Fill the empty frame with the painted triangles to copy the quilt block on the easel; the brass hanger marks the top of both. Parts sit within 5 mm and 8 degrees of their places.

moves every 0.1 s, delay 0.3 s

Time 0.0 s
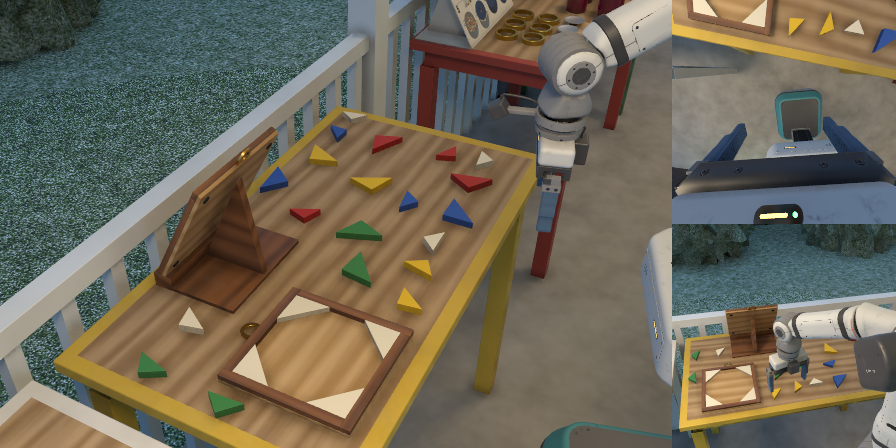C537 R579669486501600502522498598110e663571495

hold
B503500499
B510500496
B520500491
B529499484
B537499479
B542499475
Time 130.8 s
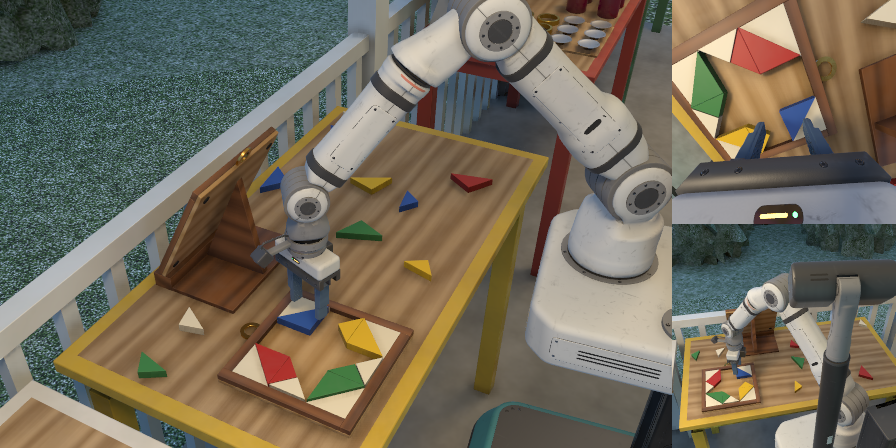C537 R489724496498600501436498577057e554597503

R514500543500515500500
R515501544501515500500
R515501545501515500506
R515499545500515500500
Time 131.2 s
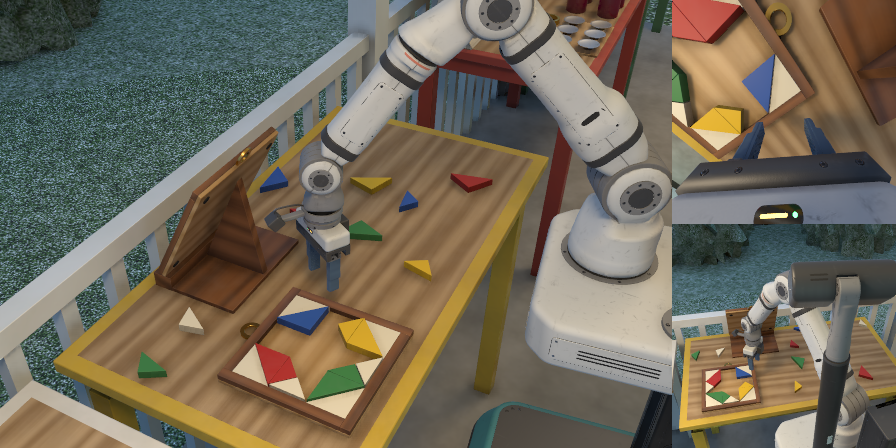C537 R495725515499600501455499589057e557595512

R515499546500515500504
R514498546501515500500
R513498545501514499500
R514498544500514500500
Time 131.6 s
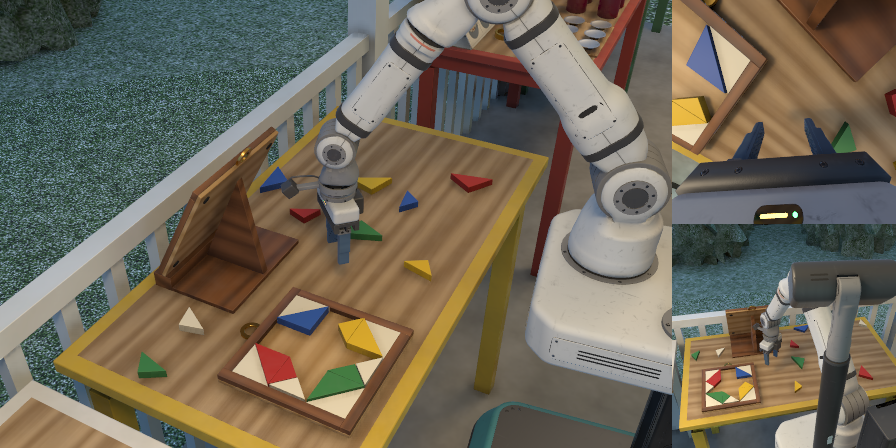C537 R502725535499600501476498597063e560593522

R514500544500515500503
R515503543501515500500
R513508540501514500500
R509517526500509500500
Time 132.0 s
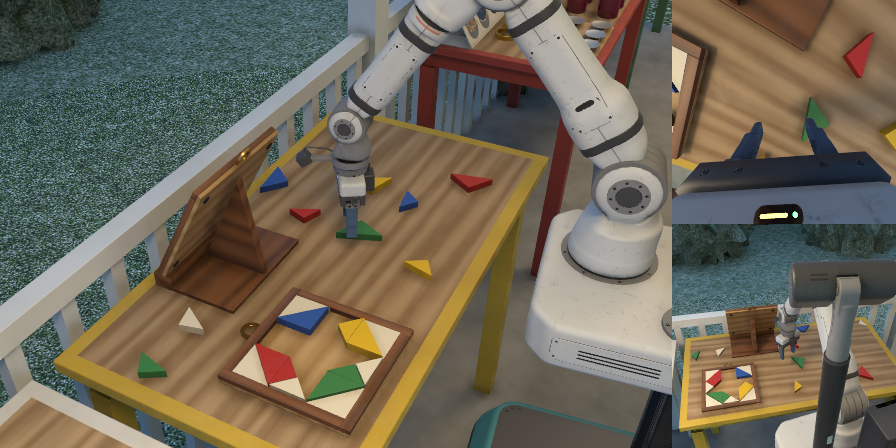C537 R508724554500600501498499600061e563592532

R505523512500504499500
R502519503
R501512500
hold
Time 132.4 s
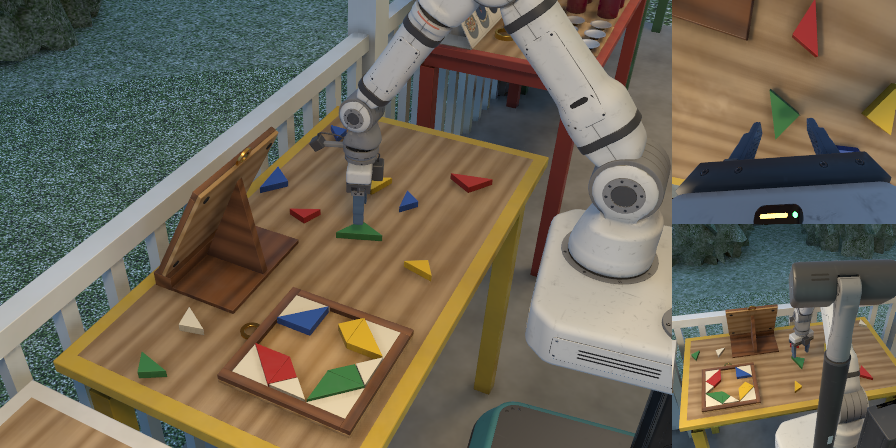C537 R513731566501600501512499599064e562596540

hold
R499500500
hold
R500500500
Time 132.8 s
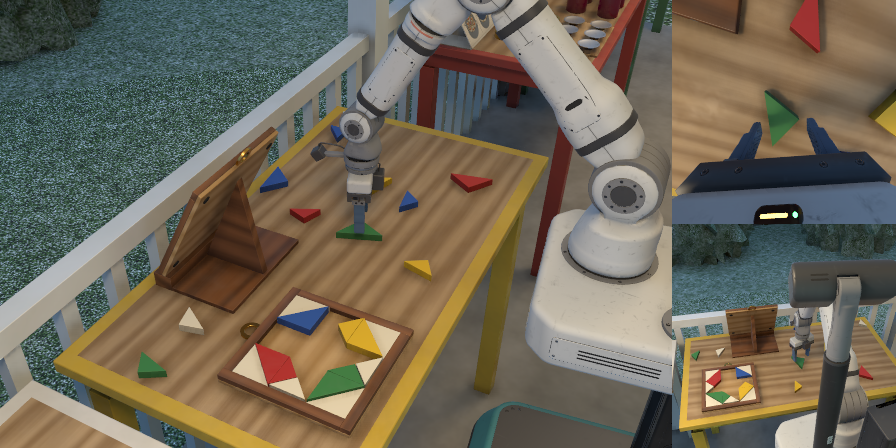C537 R513734566501600502512498599064e560598541

hold
R500500500500500501503
R500502500
R501505500500500500494
R501508500
R500509500500500500490
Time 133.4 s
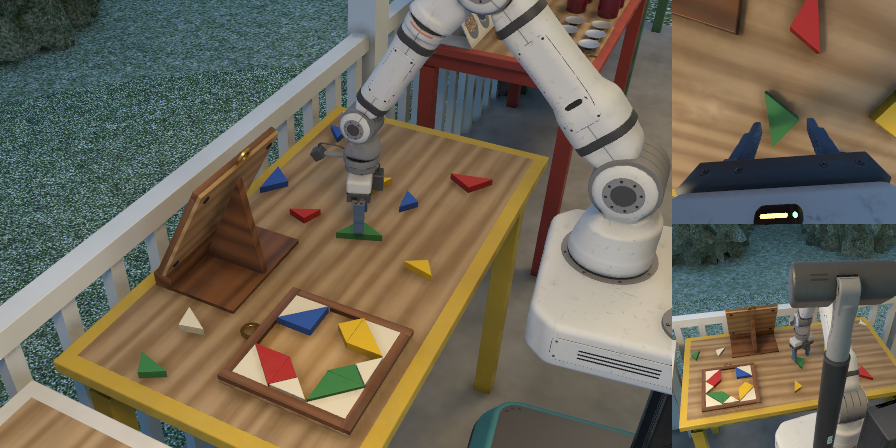C537 R513734566500600502512498599064e560598541

R499508500
R500506500
R500503499
hold
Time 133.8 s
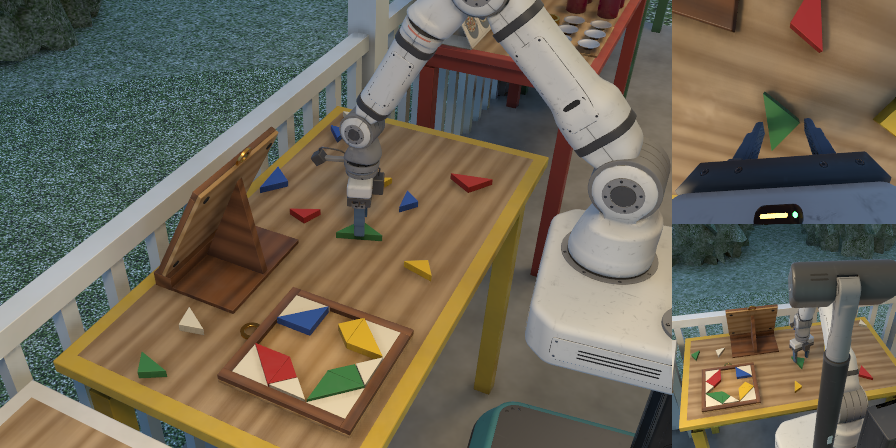C537 R513738566501600502512498599057e558600542

hold
R500500500500500500487
hold
hold
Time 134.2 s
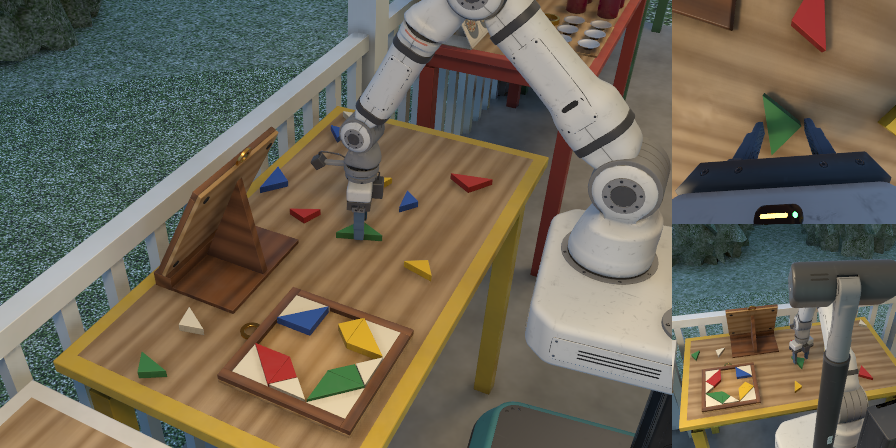C537 R513739566500600502512498599057e557601542

hold
hold
hold
R501499500500500500496
hold
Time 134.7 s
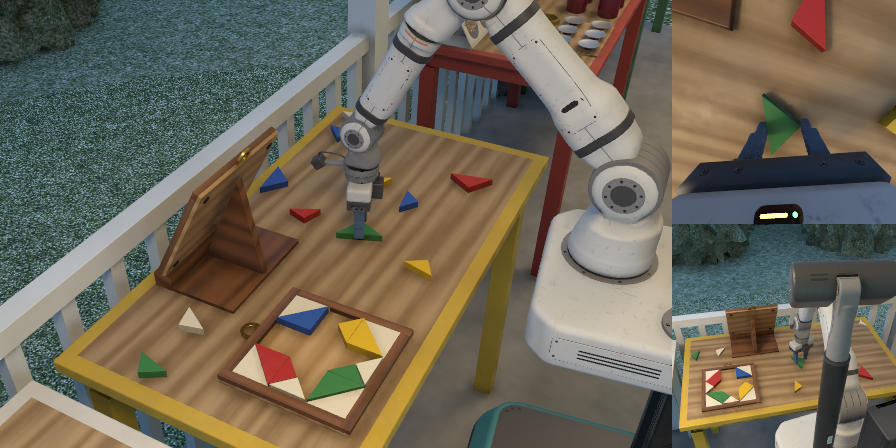C537 R513739566500600502512498599048e557601542

hold
R500500500
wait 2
R500496501
R499492501
R500486501
R500480499
R499474492500503500500
R497473482500506500500
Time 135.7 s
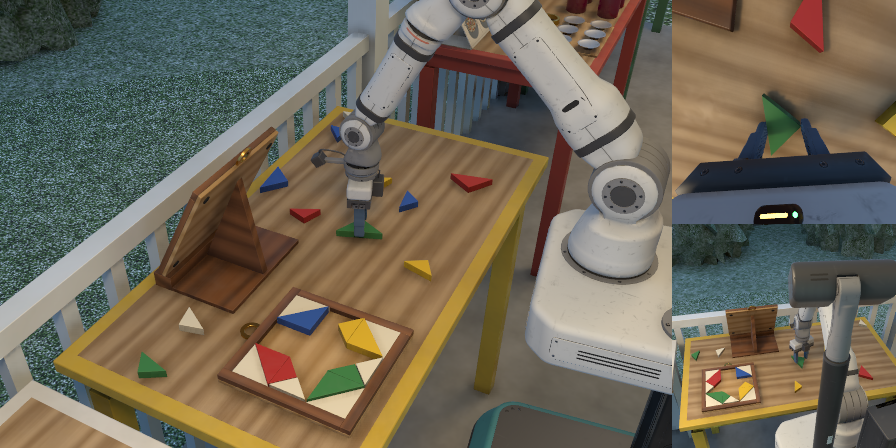C537 R513737566500600502512498599048e559599542

R493484470500509499500
R490496461500512500500
R489502456500514500500
R490501455499515500500
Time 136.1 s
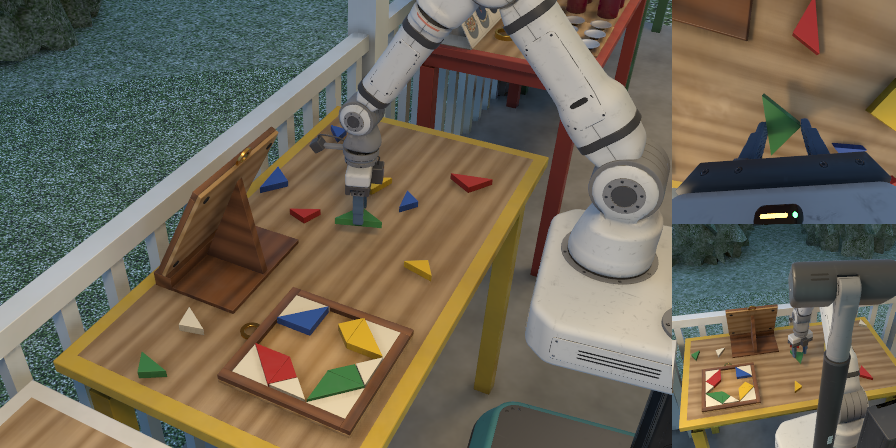C537 R512726561500600502519498598048e564593535

R491499456499515500500
R490498457500514500500
R490497457500514500500
R490498456499514500500
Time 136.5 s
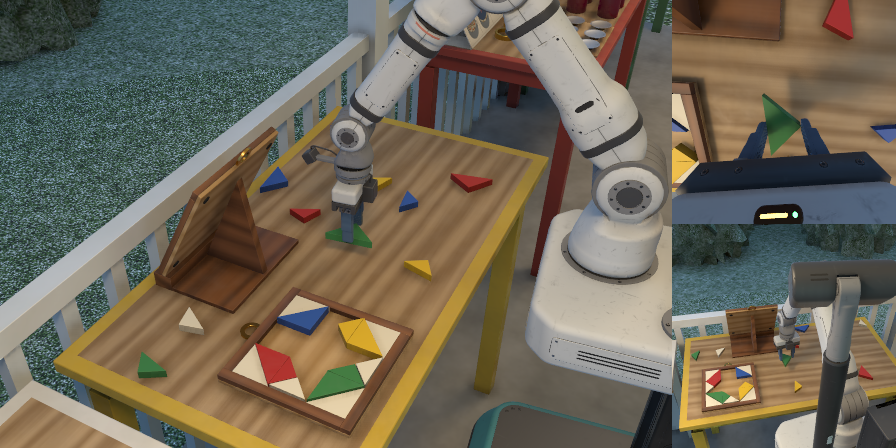C537 R507726542501600502539498592048e561593525

R490499455499514500500
R490500454500515500500
R490500454500515501500
R491500454499514501500
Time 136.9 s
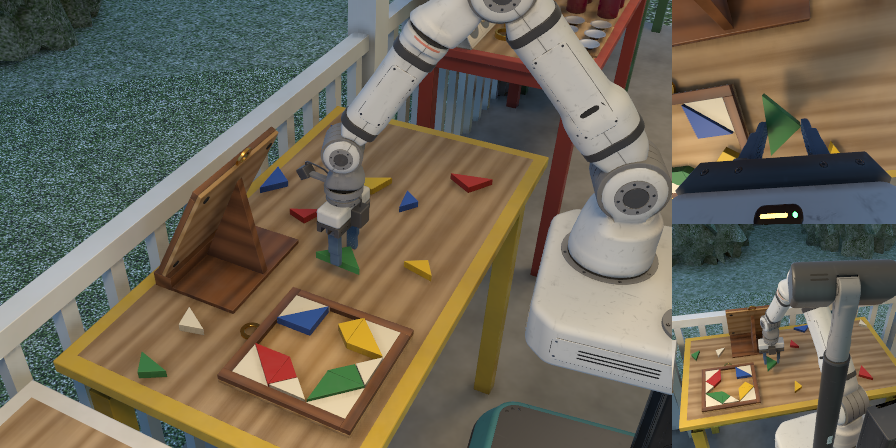C537 R503726523502600502558497582048e559593515

R492499453499514500500
R491498453499514500500
R491499453500515500500
R491500454500515500500
